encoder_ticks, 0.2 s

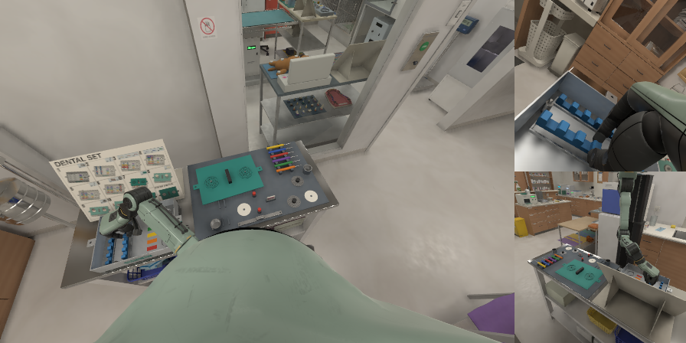R joints -45 19 84 36 -76 -53, 395 512 908, -3 14 -99, -14 98 14, 0, tips 20 43 148, 22 70 150, 8 54 76, -13 52 67. Torso joints 730. Base. Camera 102 -8 1699, 57 -6 -82, -11 -99 0
1532,2266,3009,2459,1184,1449,0,20,43,148,22,70,150,8,54,76,-13,52,67,730,0,0,2048

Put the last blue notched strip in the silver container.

1532,2264,3008,2461,1192,1446,0,21,55,144,24,58,145,8,53,77,-13,52,67,730,0,0,2048
